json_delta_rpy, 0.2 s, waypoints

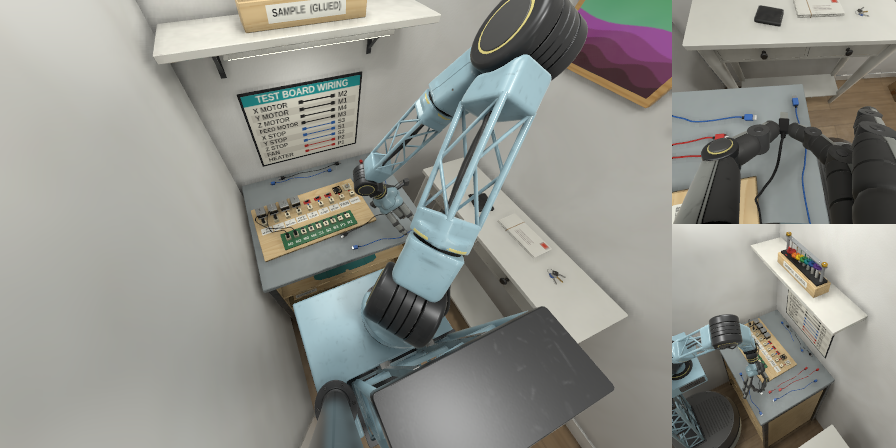R 421 -286 136, -13 -64 -76, -99 17 3, 9, tips 0 -18 175, 30 103 173, 0 15 177, -30 95 176. Base. Camera 4 178 900, 50 -20 -84, -37 -93 0

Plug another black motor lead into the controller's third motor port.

{"arm": {"position": {"x": -1.8, "y": 27.5, "z": 31.0}, "rotation": {"roll": -0.7, "pitch": 0.8, "yaw": 1.5}, "grip": 0.00, "thumb": {"thumb_x": 0.0, "thumb_y": 15.0, "thumb_z": -6.0}, "index": {"index_x": 0.0, "index_y": 4.6, "index_z": -3.2}, "middle": {"middle_x": 0.0, "middle_y": -24.0, "middle_z": -11.0}, "ring": {"ring_x": 0.0, "ring_y": -1.0, "ring_z": 0.0}}, "base": {"forward": 0.1, "left": 0.0, "turn_left": 0.0}}
